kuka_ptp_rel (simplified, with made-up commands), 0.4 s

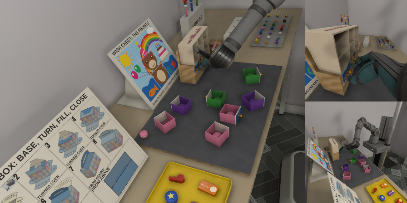R joints 11 55 43 91 83 -81 8, 594 23 80, 68 -15 -72, -21 -98 0, 26, tips 14 20 105, 18 59 106, 3 59 105. Torso joints 529. Base. Camera 311 948 677, 41 -68 -61, -91 -38 -19

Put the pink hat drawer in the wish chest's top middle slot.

PTP_REL {A1 -1.10, A2 -6.58, A3 4.27, A4 8.37, A5 3.32, A6 -2.19, A7 1.96}
GRIP(37.0)
SET_thumb({thumb_x -1.1, thumb_y -3.6, thumb_z 0.0})
SET_index({index_x 0.0, index_y 4.6, index_z 0.0})
SET_middle({middle_x 0.0, middle_y 4.8, middle_z 0.1})
